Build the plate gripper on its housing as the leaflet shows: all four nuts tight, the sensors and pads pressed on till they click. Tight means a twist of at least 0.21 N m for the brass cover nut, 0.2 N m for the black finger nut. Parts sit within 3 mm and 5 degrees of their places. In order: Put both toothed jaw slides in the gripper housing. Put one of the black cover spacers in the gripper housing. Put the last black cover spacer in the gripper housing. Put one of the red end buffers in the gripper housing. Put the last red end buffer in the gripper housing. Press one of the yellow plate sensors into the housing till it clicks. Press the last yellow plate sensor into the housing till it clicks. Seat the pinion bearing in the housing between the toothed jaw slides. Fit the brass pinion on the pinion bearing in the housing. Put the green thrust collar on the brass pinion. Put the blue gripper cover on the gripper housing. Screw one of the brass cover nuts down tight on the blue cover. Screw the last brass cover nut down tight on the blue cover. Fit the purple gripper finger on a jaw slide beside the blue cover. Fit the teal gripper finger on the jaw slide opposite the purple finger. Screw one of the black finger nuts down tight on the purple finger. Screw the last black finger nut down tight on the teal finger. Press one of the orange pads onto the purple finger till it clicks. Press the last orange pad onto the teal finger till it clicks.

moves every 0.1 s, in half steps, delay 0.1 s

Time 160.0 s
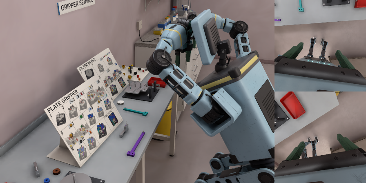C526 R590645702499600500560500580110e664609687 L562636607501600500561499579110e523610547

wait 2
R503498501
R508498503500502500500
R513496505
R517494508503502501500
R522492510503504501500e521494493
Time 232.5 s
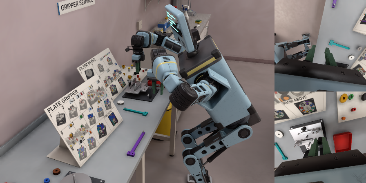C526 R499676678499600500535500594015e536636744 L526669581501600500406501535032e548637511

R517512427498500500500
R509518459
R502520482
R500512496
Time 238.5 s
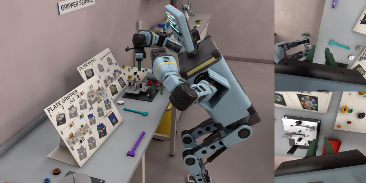C526 R501676692499600499496501600025e541640753 L526669581501600500406501535032e548638511

R492520604502458500500
R492526602502460500500
R492532598502468500500
R493542590502478500500e544526539
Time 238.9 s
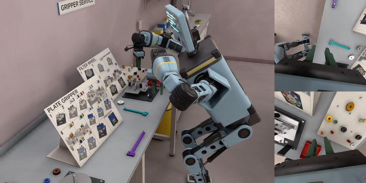C526 R500681715499600500466500594025e551647766 L526669581501600500406501535032e548637511

R496552566500488500500e535522528
R497556538e522524519
R498546516e511518509
R500530504
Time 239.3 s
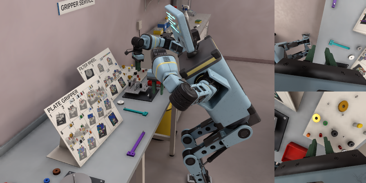C526 R499693727499600499458500591025e559652773 L526669581501600500406501535032e548638511

R500514500
hold
hold
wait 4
R502512498
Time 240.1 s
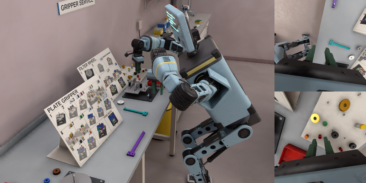C526 R499695727499600500459500591025e560654773 L526669581501600500406501535032e548637511

R502526498500498498500
R502536500
R500536500
R500530500
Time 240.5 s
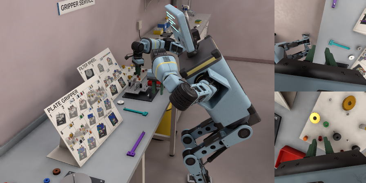C526 R499701727500600500458500591025e560656773 L526669581501600500406501535032e548637511

R500518500
R500508500
R500502500500500500475
hold
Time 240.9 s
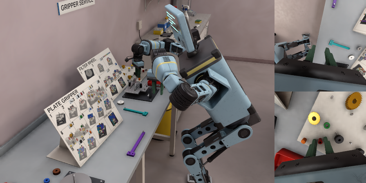C526 R499705727500600500458500591025e560658774 L526669581501600500406501535032e548637511

hold
hold
R500498500
R500486500
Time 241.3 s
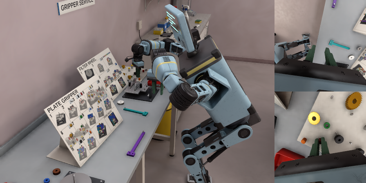C526 R499705727500600500458500591009e560658774 L526669581501600500406501535032e548637511

R500470500
R498450500
R498432498e493470493
R499416494502498500500e489460491
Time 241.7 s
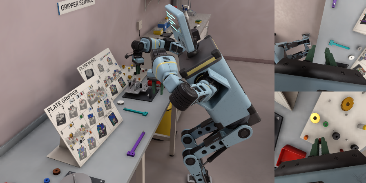C526 R499696727499600500458500591009e559656773 L526669581501600500406501535032e548637511

R496408483502492500500e482460482
R492424453500482500500e466462468
R485448420500472498500e453460454
R481470403500466498500e446462443
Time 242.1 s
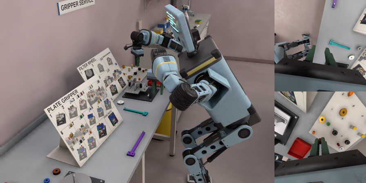C526 R498679720499600500449500586009e555647769 L526669581501600500406501535032e548637511

R480484397500462500500e447470439
R480492397500460502500e445484435
R480494397498460500500e448488431
R480496397498460500500e448492425
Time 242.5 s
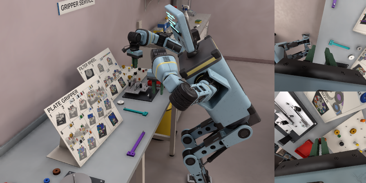C526 R493675697499600501426499567009e543640755 L526668581501600500406501535032e548637511

R480496397500462502500e453494422
R480498395500464502500e458492416
R482504397500468500500e464492415
R483518403500476500500
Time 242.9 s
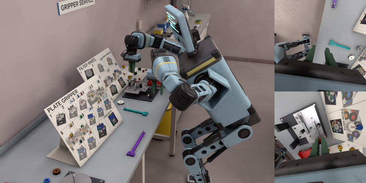C526 R489674674500600500410499544009e532638738 L526669581501600500406501535032e548638511

R484538415498484500500
R488554446
R495560477
R501548494500500502500
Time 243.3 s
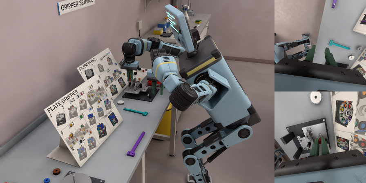C526 R486684659500600500406500535009e526642723 L526669581501600500406501535032e548637511

R502530500
R500512500
hold
hold
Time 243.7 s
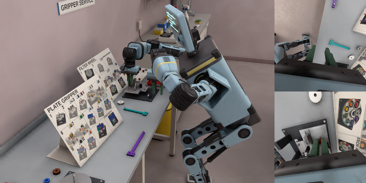C526 R486689658499600500406499534009e525646723 L526669581501600500406501535032e548637511

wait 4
R500502502
R500506502
R498510502
R498510502
R500510500
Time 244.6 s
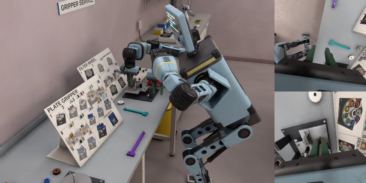C526 R485690659499600500406499534009e525646724 L526669581501600500406501535032e548637511

R500510500
R500510500
R500510500
R500514502e502500504
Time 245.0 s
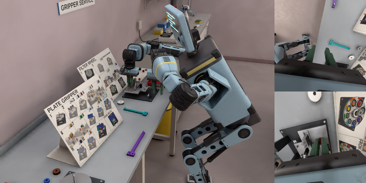C526 R485692659499600500406499534009e525647724 L526669581501600500406501535032e548637511

R500518502
R500498500
hold
hold
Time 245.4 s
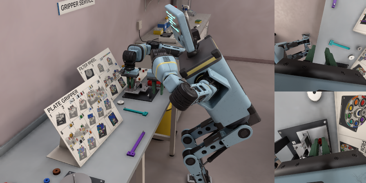C526 R485694659500600500406500534012e525647724 L526669581501600500406501535032e548637511

hold
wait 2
R500502502
R500506502
hold
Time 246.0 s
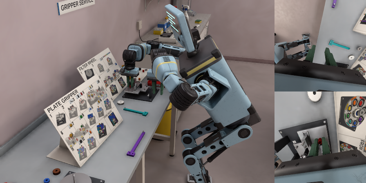C526 R485693659499600500406499534013e525647724 L526669581501600500406501535032e548637511

hold
R500502500
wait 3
R500502500
R500506500
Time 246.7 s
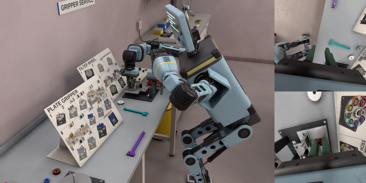C526 R485694659499600500406499534013e525648724 L526669581501600500406501535032e548637511

R500508500
R500510500
R500510500
R500508500
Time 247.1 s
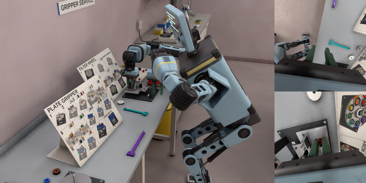C526 R485695659499600500406499534013e525648724 L526669581501600500406501535032e548637511

R500510500
hold
R500500500
hold
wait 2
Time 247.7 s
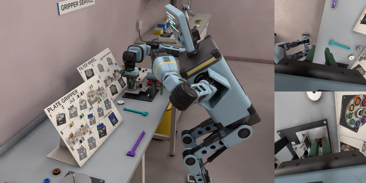C526 R485695659499600500406499534013e525649724 L526669581501600500406501535032e548637511

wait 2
R500500500498500500510
R500500500498500500508
hold
R500500500
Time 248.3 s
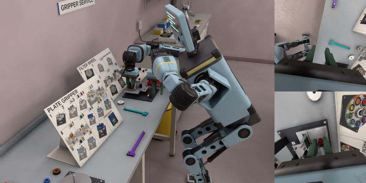C526 R485695659499600499406500534021e525649724 L526669581501600500406501535032e548637511

R500496500
R500484500
R500466502
R500444502
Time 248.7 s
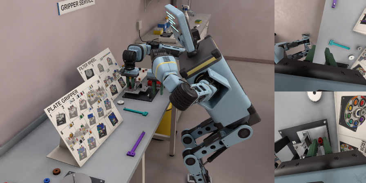C526 R485693659499600499406500534021e525648724 L526669581501600500406501535032e548637511

R501430508
R508428533
R516438564e524464551
R524460589
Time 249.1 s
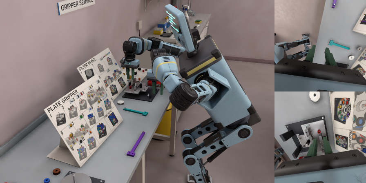C526 R487678664499600499406500535021e527642726 L526669581501600500406501535032e548637511

R526480602
R526494604502502500500e542502586
R526500604e554488585
R528500604e561492584
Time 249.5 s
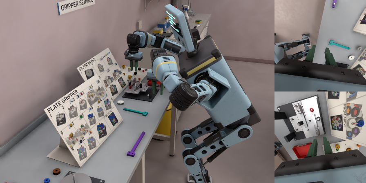C526 R492674686499600500406499535021e535639744 L526669581501600500406501535032e548637511

R528500606e559506578
R528502606e560514572
R526502604500500498503e563516566
R526500604
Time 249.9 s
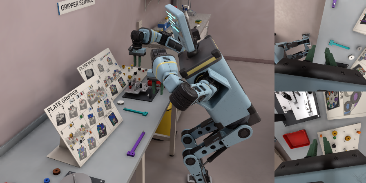C526 R499675709499600499406499535021e549640761 L526669581501600500406501535032e548637511

R528498604
R528500606
R528504606
R526508604e564518538
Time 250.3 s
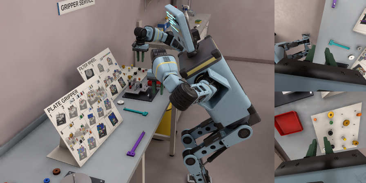C526 R505675732499600499406500535024e563644774 L526669581501600500406501535032e548637511

R525520598e566516534
R521546579
R515570558
R509576529
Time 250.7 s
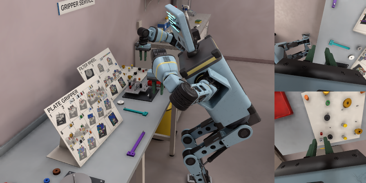C526 R510682752499600499406500535024e576649781 L526669581501600500406501535032e548637511

R503568506
R500548500
R500528500
R500514500
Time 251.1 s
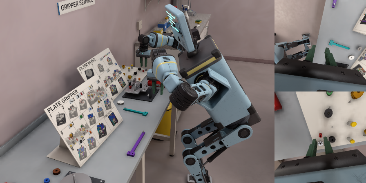C526 R511695754499600499406500535024e581654783 L526669581501600500406501535032e548637511

hold
hold
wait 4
R496510498
R495522495
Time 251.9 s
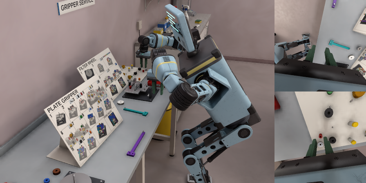C526 R511696754499600499406500535024e581655783 L526669581501600500406501535032e548637511

R496532498
R498534500
R500526500
R500518500
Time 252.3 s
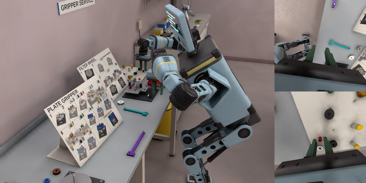C526 R510702754499600499406500535024e580656783 L526669581501600500406501535032e548637511

hold
R500502500
R500500498500500500476
hold
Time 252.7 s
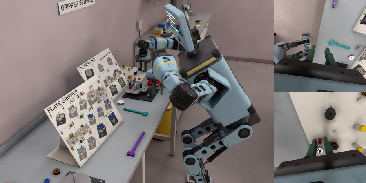C526 R510705754499600499406500535024e581657783 L526669581501600500406501535032e548637511

R500500500
hold
R500500500
R500488500
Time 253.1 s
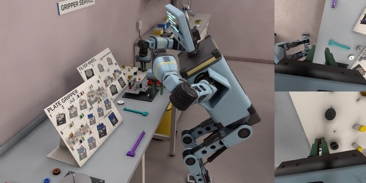C526 R510704753499600499406500535010e581657783 L526669581501600500406501535032e548637511

R500470500
R500450500e498482500
R500434500e494476497
R498418496e489472493
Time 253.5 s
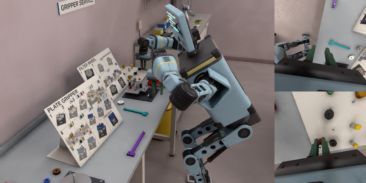C526 R510698753499600499406500535012e580655783 L526669581501600500406501535032e548637511

R498408486
R496422453
R493446421
R492468402
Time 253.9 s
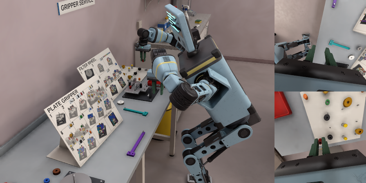C526 R509680749499600499406499535012e575649781 L526669581501600500406501535032e548637511

R490484398500500500500e447476470
R490492394e446476465
R490494394e440478459
R488496394e441478455
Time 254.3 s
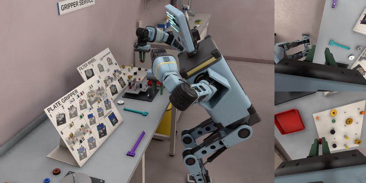C526 R507675726499600500406499535012e563644774 L526669581501600500406501535032e548637511

R490496394
R490496394
R490496394
R490498394e446480433
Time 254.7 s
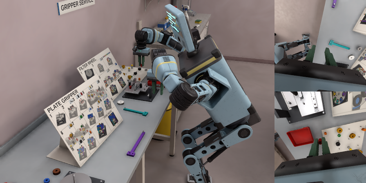C526 R505674703499600500406499535012e550639762 L526669581501600500406501535032e548637511

R490502396e450480430
R490520402e452494430
R490540414e460508443
R494554445
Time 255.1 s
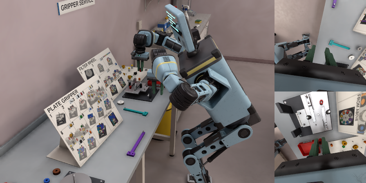C526 R503676680499600500406499535012e538636747 L526669581501600500406501535032e548637511

R499558478
R500548496
R500530500
R500514500500498500500
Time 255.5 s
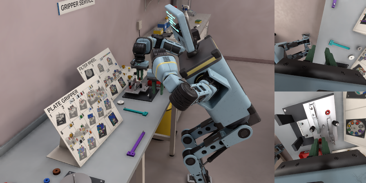C526 R502687673499600500406499535012e534641742 L526669581501600500406501535032e548637511

hold
hold
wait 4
R500502500
R500506498
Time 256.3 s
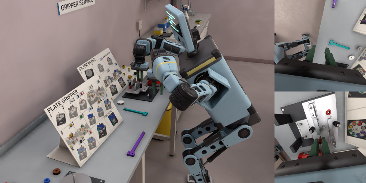C526 R502689673499600500406499535012e533642742 L526669581501600500406501535032e548637511

R500510498
R500512498
R500512500
R500510500
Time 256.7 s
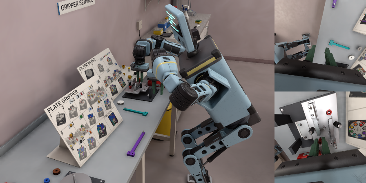C526 R502691672499600500406499535012e533643742 L526669581501600500406501535032e548637511

R500510500
R500512500500502502500
R500514500
R500510500500500500500
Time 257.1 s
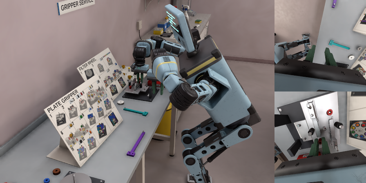C526 R502693672499600500406499535012e533644743 L526669581501600500406501535032e548637511

R500510500
R500512500
R500512500
R500514500
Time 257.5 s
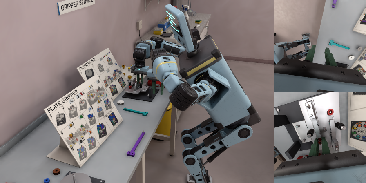C526 R502695672499600500406499535012e533646743 L526669581501600500406501535032e548637511

R500500500
hold
hold
hold
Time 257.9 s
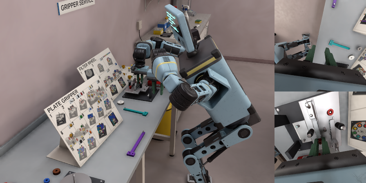C526 R502695672499600500406499535012e533646743 L526669581501600500406501535032e548637511

hold
hold
R500500502500500500510
R500500502500500500509
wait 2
